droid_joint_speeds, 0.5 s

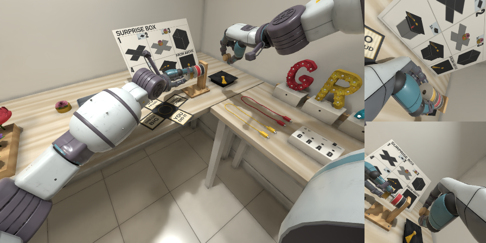R joints 50 132 -37 131 4 -31 113, 618 -589 202, 46 -30 -84, 86 -8 50, 9, tips 24 38 153, 25 79 155, 9 56 78. L joints 100 -1 -72 83 -134 40 -35, 744 -477 109, -7 -100 0, -70 5 71, 47, tips 22 -21 153, 30 -89 155, 6 -88 155. Torso joints 282. Camera 242 -52 436, 57 -46 -69, -63 -78 0

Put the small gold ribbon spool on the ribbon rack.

[0.00, 0.00, 0.00, 0.00, 0.00, 0.00, 0.00, 1.00, 0.000, 0.000, 0.000, 0.000, 0.000, 0.000, 0.000, 0.000, 0.000, 0.12, -0.02, -0.15, -0.05, 0.02, -0.10, 0.14, 0.73, -0.002, 0.001, 0.001, -0.001, 0.002, -0.002, 0.000, 0.000, 0.000, 0.000]
